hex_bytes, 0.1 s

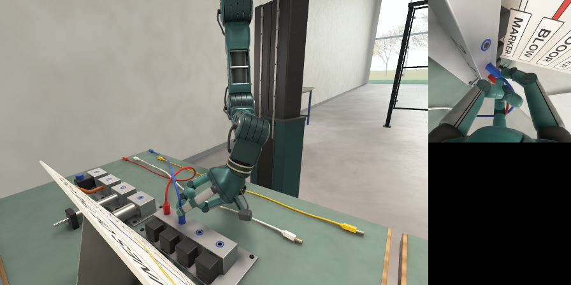R -84 303 440, -85 51 -13, -50 -86 -8, 18, tips 0 29 107, 9 5 152, -10 6 152. Base. Camera 387, -1 30 95, 100 4 0

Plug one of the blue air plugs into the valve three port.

800800800800800800E068007FF7F487B84C82477F84A826800800800
